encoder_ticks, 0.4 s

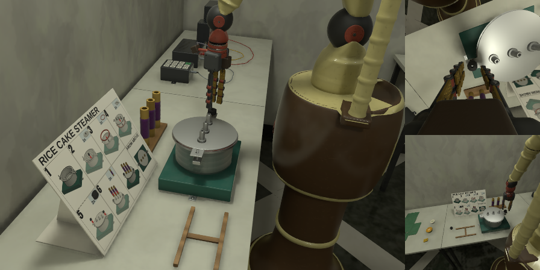R joints -11 2 40 114 0 23 -160, 420 77 205, 0 0 -100, 16 99 0, 44. Torso joints 335. Base. Camera 141 1211 760, 22 -83 -51, -95 -30 6
1923,2072,2504,3349,2048,2311,231,44,335,0,0,2048

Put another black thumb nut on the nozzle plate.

1852,2033,2466,3358,2044,2379,287,50,335,0,0,2048
